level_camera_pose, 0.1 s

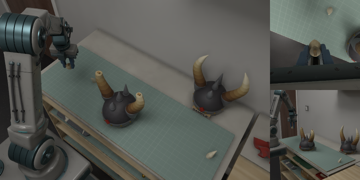R -298 812 750, 0 100 1, 99 1 -12, 28. Base. Camera 1042, 1 80 60, 100 -2 0
R425703438500600501599501488028 B500500500

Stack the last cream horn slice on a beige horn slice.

R431696435499600501600500505019
